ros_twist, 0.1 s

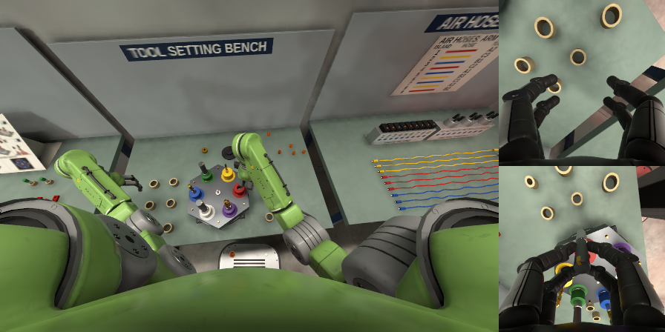R 401 5 199, 0 0 -100, -97 26 0, 10, tips 18 -13 146, 18 13 146, -18 7 143, -18 -4 142. L 360 536 160, 0 0 -100, -71 71 0, 71, tips 18 43 146, 18 -43 147, -18 -43 147, -18 43 147. Base. Head 0 60. Camera 99 2 856, 50 0 -87, 0 -100 0

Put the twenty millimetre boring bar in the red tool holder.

right_twist: {linear: {x: 0.013, y: 0.179, z: 0.082}, angular: {x: 0.00, y: 0.00, z: 0.00}}
right_gripper: {position: 0.000}
right_thumb: {thumb_x: 0.000, thumb_y: 0.000, thumb_z: 0.000}
right_index: {index_x: 0.000, index_y: 0.000, index_z: 0.000}
right_middle: {middle_x: 0.000, middle_y: 0.000, middle_z: 0.000}
right_ring: {ring_x: 0.000, ring_y: 0.000, ring_z: 0.000}
left_twist: {linear: {x: 0.003, y: 0.003, z: -0.003}, angular: {x: 0.00, y: 0.00, z: 0.00}}
left_gripper: {position: 0.071}
left_thumb: {thumb_x: 0.000, thumb_y: 0.000, thumb_z: 0.000}
left_index: {index_x: 0.000, index_y: 0.000, index_z: 0.000}
left_middle: {middle_x: 0.000, middle_y: 0.000, middle_z: 0.000}
left_ring: {ring_x: 0.000, ring_y: 0.000, ring_z: 0.000}
cmd_vel: {linear: {x: 0.000, y: 0.000}, angular: {z: 0.00}}
head: {pan: 0.00, tilt: 0.00}
